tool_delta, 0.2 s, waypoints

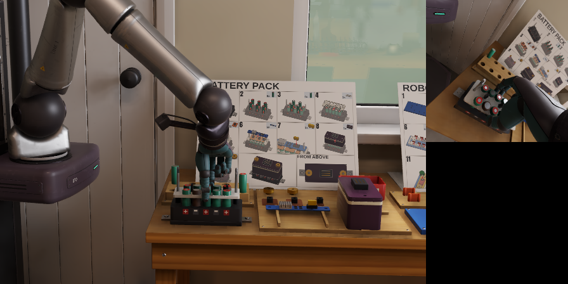R -10 415 1360, 0 100 0, 4 0 100, 54, tips 15 13 124, 24 82 125, 6 82 125, -10 40 64, -21 39 58. Base. Camera 475, 0 22 98, 100 -1 0

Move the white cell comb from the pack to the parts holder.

R499500499500500500484t502527495i499486498m500486497r500500497l501501497 B500500500
